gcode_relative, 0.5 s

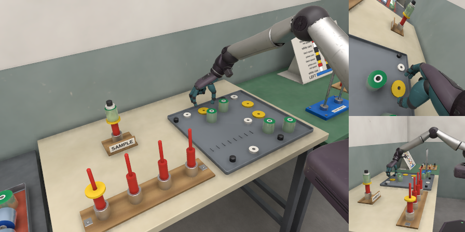R 657 293 55, 0 1 -100, 18 98 1, 61, tips 15 9 124, 24 84 125, 6 85 125, -10 40 66, -21 39 59. Base. Camera -308 597 628, 83 -14 -53, -21 -97 -7

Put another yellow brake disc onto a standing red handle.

G91 G1 X-0.9 Y-1.4 Z-21.1 A0.0 B0.0 C0.0 S61.2
